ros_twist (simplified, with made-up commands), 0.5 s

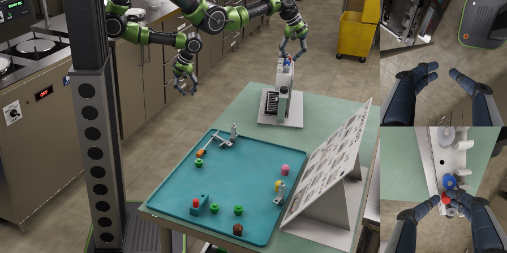R 672 115 1122, -5 4 -100, -97 23 5, 13, tips 0 -15 145, 12 12 145, -12 18 147. L 249 228 910, 19 1 -98, -98 -4 -19, 20, tips 0 19 145, 12 -18 147, -12 -18 147. Base. Camera 260 -1524 1772, 0 86 -51, 100 0 0

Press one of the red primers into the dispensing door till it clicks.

right_twist: {linear: {x: 0.001, y: 0.000, z: 0.034}, angular: {x: 0.00, y: 0.00, z: 0.00}}
right_gripper: {position: 0.013}
right_thumb: {thumb_x: 0.000, thumb_y: 0.000, thumb_z: 0.000}
right_index: {index_x: 0.000, index_y: 0.003, index_z: 0.001}
right_middle: {middle_x: 0.000, middle_y: -0.003, middle_z: 0.000}
left_twist: {linear: {x: 0.000, y: 0.000, z: 0.000}, angular: {x: 0.00, y: 0.00, z: 0.00}}
left_gripper: {position: 0.021}
left_thumb: {thumb_x: 0.000, thumb_y: 0.000, thumb_z: 0.000}
left_index: {index_x: 0.000, index_y: 0.000, index_z: 0.000}
left_middle: {middle_x: 0.000, middle_y: 0.000, middle_z: 0.000}
cmd_vel: {linear: {x: 0.000, y: 0.000}, angular: {z: 0.000}}
